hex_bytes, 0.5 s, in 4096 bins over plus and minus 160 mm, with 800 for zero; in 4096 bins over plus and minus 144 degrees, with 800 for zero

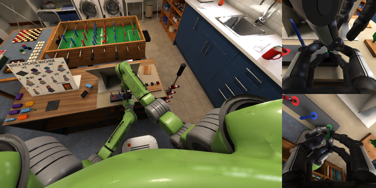R -104 664 400, 0 100 0, 64 0 77, 15, tips 18 -15 147, 18 15 147, -18 15 146, -18 -15 147. L -117 720 402, -17 34 92, 98 0 19, 3, tips 18 9 147, 18 -10 147, -18 -7 146, -18 6 146. Base. Camera 1550, 0 87 49, 100 0 0

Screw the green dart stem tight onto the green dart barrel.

7FB80C8017FB8037D1E31800800800800800800800800800800800800800800800800800800FFF800800800800800800800800800800800800800800800
